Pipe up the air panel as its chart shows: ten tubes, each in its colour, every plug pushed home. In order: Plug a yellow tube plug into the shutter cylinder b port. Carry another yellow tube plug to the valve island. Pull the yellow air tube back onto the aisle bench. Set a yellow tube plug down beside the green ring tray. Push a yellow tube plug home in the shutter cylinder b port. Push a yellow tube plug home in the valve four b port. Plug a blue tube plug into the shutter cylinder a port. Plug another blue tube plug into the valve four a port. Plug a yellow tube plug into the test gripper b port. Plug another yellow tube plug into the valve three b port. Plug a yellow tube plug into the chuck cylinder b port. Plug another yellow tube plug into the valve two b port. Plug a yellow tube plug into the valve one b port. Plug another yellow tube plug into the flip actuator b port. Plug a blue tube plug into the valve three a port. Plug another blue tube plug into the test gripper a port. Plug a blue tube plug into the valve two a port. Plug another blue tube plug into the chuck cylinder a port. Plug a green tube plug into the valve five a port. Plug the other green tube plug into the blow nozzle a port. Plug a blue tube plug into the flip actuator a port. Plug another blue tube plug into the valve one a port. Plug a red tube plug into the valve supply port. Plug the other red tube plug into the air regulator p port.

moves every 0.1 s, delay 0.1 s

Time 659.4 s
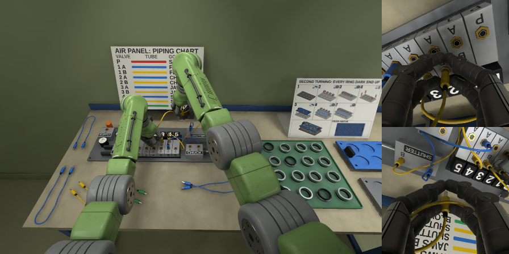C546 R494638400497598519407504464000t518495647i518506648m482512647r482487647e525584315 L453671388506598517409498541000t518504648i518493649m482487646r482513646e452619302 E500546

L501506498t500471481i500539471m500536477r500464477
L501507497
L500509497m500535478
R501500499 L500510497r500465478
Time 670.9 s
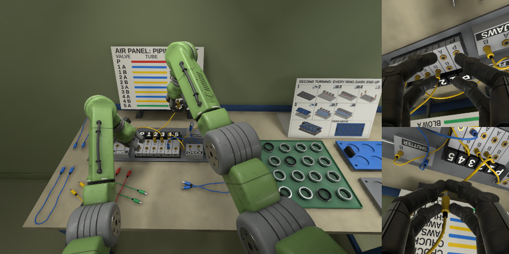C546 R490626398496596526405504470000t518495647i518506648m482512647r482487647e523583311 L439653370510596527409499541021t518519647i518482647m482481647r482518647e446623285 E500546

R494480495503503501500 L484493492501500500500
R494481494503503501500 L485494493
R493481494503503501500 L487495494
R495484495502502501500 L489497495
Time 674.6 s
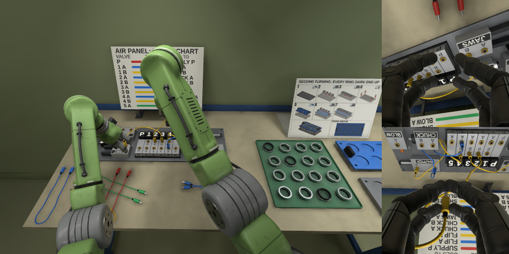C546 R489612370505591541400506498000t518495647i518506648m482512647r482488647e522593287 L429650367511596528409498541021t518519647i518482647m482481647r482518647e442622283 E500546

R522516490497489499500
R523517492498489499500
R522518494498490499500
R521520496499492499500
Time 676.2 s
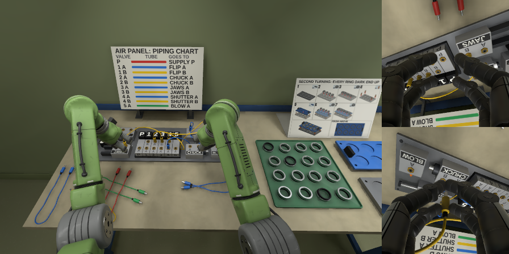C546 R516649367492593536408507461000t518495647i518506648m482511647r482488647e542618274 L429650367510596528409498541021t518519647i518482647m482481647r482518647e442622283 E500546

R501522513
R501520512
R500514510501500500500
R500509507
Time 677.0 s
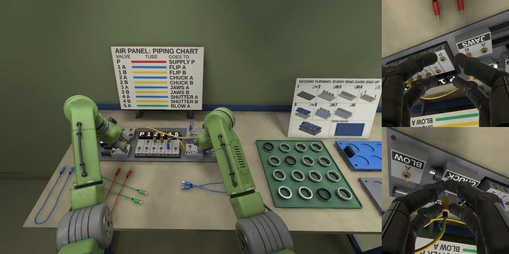C546 R516661374492593537408508462000t518495647i518506648m482511647r482488647e542622278 L429650367510596528409498541021t518519647i518482647m482481647r482518647e442622283 E500546

hold
hold
R500499499
hold
R500499499
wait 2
R499500502500501500500
R498501505500502500500
R496502507500503500500
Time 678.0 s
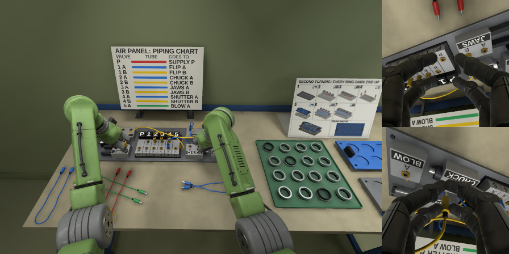C546 R515661375492593537408508462000t518495647i518506648m482511647r482488647e542622279 L429650367510596528409498541021t518519647i518482647m482481647r482518647e442622283 E500546

R496504509500503500500
R496505509500503500500
R496505508500503500500
R497506506500503500500
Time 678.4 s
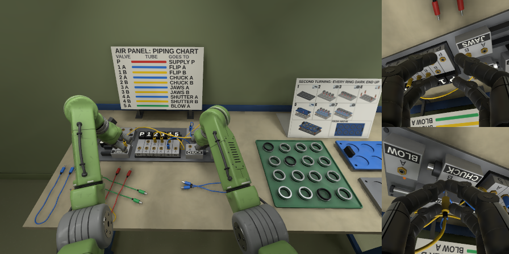C546 R514662378494593537406508466000t518495647i518506648m482511647r482488647e540621282 L429650367510596528409498541021t518519647i518482647m482481647r482518647e442622283 E500546

R497508505
R498510503500502500500
R499510501
R500509499
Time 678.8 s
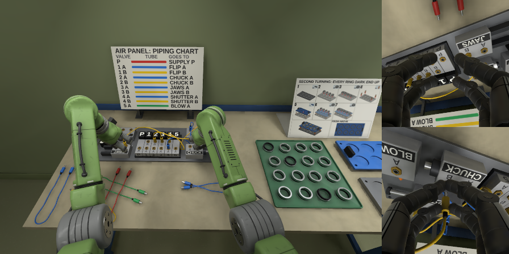C546 R512666381495593536405508469000t518495647i518506648m482511647r482488647e539621285 L429650366510596528409498541021t518519647i518482647m482481647r482518647e442623283 E500546

R501506499
hold
hold
hold
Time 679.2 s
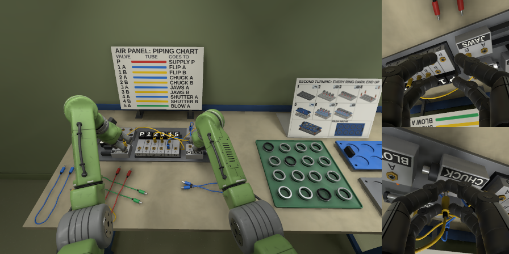C546 R512669381496593536405507470000t518495647i518506648m482511647r482488647e539622284 L429650366510596528409498541021t518519647i518482647m482481647r482518647e442622283 E500546

R502500498
hold
R502501498
R501502498
R501504498
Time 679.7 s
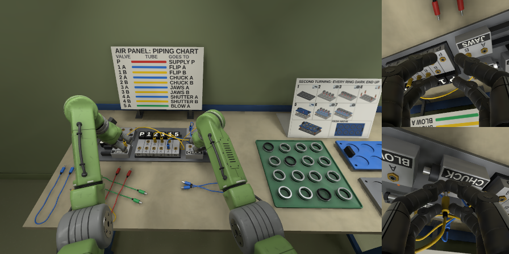C546 R513669381496593537405507470000t518495647i518506648m482511647r482488647e539622284 L429650366510596528409498541021t518519647i518482647m482481647r482518647e442622283 E500546

R500505499
R500505499
R501505499
hold
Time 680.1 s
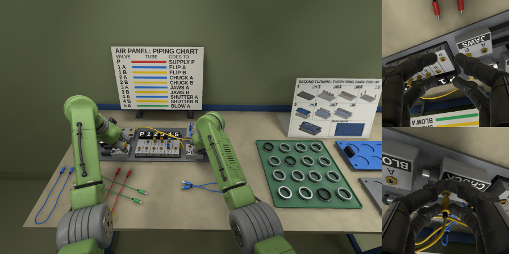C546 R513671381496593537405507470000t518495647i518506648m482511647r482488647e539623284 L429650367510596528409498541021t518519647i518482647m482481647r482518647e442623283 E500546

hold
hold
hold
hold
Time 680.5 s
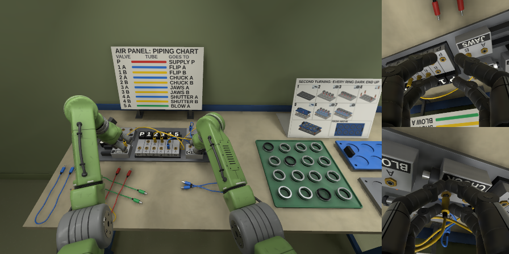C546 R513672381495593537405507470000t518495647i518506648m482511647r482488647e539623284 L429650367510596528409498541021t518519647i518482647m482481647r482518647e442623283 E500546

hold
hold
hold
hold
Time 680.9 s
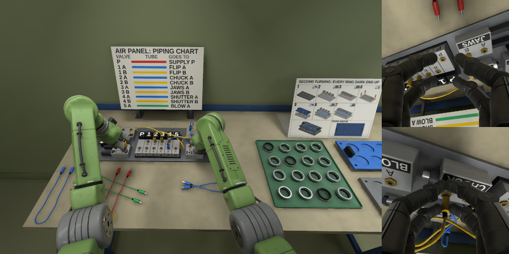C546 R513672381495593537405507470000t518495647i518506648m482511647r482488647e539623284 L429650367510596528409498541021t518519647i518482647m482481647r482518647e442623283 E500546

hold
hold
hold
hold
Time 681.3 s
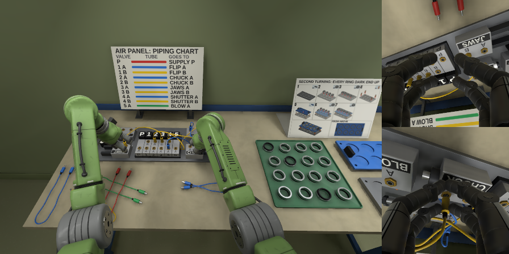C546 R513672381495593537405507470000t518495647i518506648m482511647r482488647e539623284 L429650367510596528409498541021t518519647i518482647m482481647r482518647e442623283 E500546

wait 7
Rt500502498i500495497m500495498r500505498
Rt500495499i500503498m500501499r500500499
Rt500490500i500509499m500504500r500497500
Rt500491500i500509500m500505500r500497500
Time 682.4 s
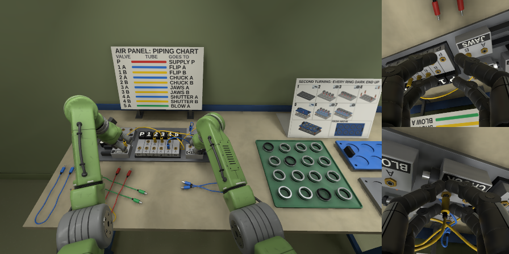C546 R513672381496593537405507470000t518492646i518508646m482512646r482487646e539623284 L429650367510596528409498541021t518519647i518482647m482481647r482518647e442622283 E500546

Rr500497500
Rm500502500
Rr500499500
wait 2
R500497500497500500500
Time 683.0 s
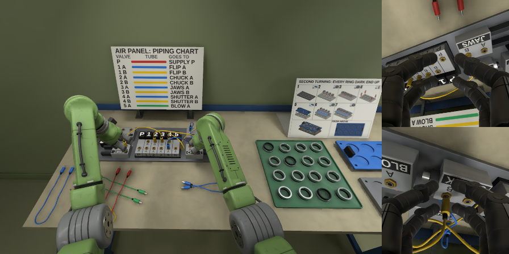C546 R513672381496593537405508470015t518484647i518516647m482516646r482484646e539623284 L429650366510596528409498541021t518519647i518482647m482481647r482518647e442622283 E500546

R500494500493499499500
R500492501492499499500
R501493501492500499500
R501493501492500499500
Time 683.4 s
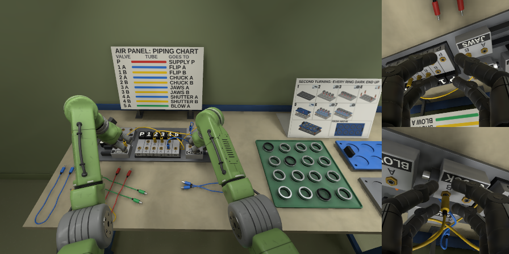C546 R513671381496595529405506468015t518484647i518516647m482516646r482484646e538619288 L429650367510596528409498541021t518519647i518482647m482481647r482518647e442623283 E500546

R500493501492499499500
R500495500
R501497499498500500500
hold
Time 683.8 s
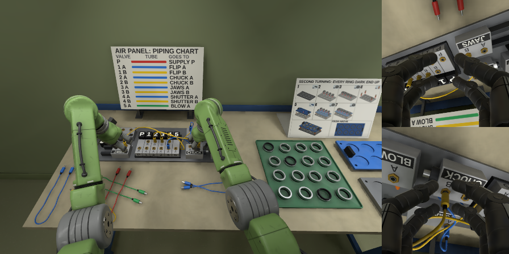C546 R513668381497598520406504467015t518484647i518516647m482516646r482484646e537614294 L429650366510596528409498541021t518519647i518482647m482481647r482518647e442622283 E500546

R501499499
Rt500503500i500497500m500498500r500502500
Rt500505500i500495500m500496500r500504500
Rt500505500i500495500m500496500r500504500
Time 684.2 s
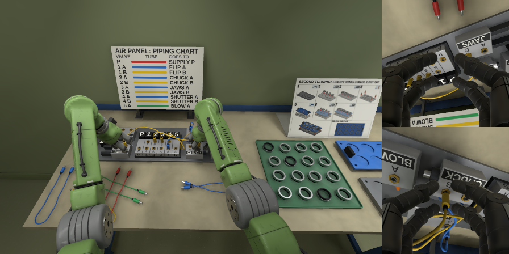C546 R513668381497598519406504467013t518486647i518514647m482516646r482484646e537613295 L429650366510596528409498541021t518519647i518482647m482481647r482518647e442623283 E500546

Rt500505500i500494500m500495500r500504500
Rt500505500i500494500m500495500r500504500
Rt500505500i500494500m500495500r500504500
Rt500505500i500494500m500498500r500502500
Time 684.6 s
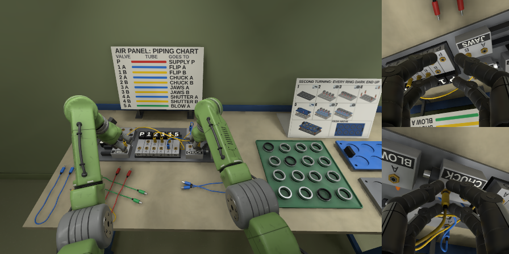C546 R513668381497598519406504467000t518492647i518508647m482511647r482489647e537613294 L429650366510596528409498541021t518519647i518482647m482481647r482518647e442622283 E500546

R501502499t500505500i500494500m500500499r500499500
R502504499t500506500i500493499
R502505499t500505498i500491496m500493498r500507498
R501507498t500508495i500487493m500489496r500512496
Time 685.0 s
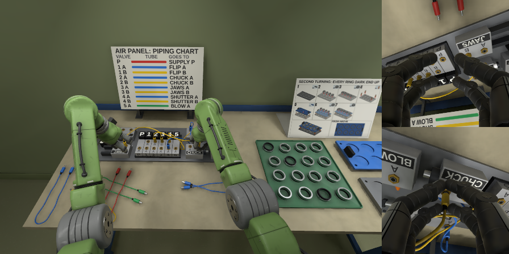C546 R513669382497598520406504467000t518495648i518507649m482510646r482489646e537614295 L429650367510596528409498541021t518519647i518482647m482481647r482518647e442623283 E500546

R501508498t500508495i500486493m500489497
R501510498i500487494
R502512498
R502513497
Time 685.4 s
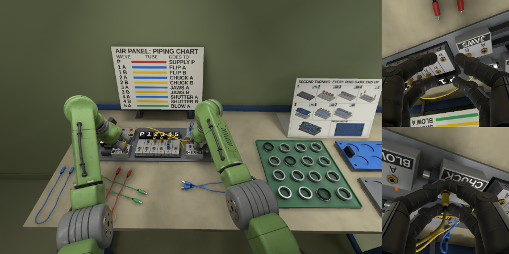C546 R513670382497598521406504467000t518495647i518506648m482509646r482490646e537614295 L429650367510595528409498541021t518519647i518482647m482481647r482518647e442623284 E500546

R502513497
R502513497
hold
hold
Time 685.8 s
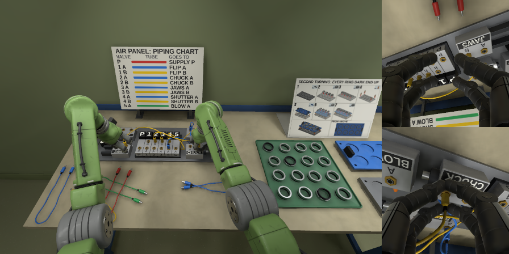C545 R513671383497598521406504467000t518495647i518506648m482509646r482490646e537615295 L429650367510595528409498541021t518519647i518482647m482481647r482518647e442623284 E500546

hold
R502511497
R502508497
R503506497
R503504497
R502502497
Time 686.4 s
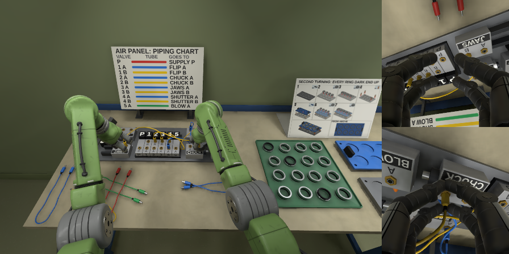C546 R513671382497598521406504467000t518495647i518506648m482509646r482490646e537615295 L429650367510596528409498541021t518519647i518482647m482481647r482518647e442623283 E500546

R502501498
R502499498m500489496
R502497498
hold
